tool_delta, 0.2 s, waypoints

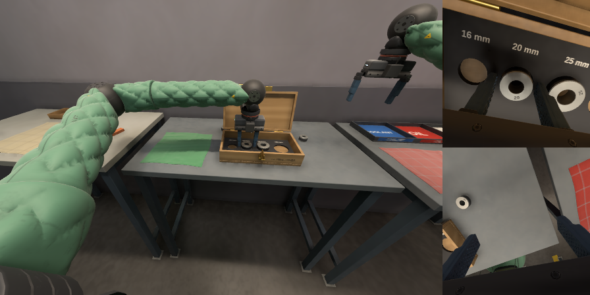R 538 161 543, 0 100 0, 96 0 -28, 110. L 108 343 529, 0 100 0, 100 0 -7, 53. Head 16 34. Camera 381, 0 57 82, 100 0 0

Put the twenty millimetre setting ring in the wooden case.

R500500500500500500500 L500500472500500497500 E499500
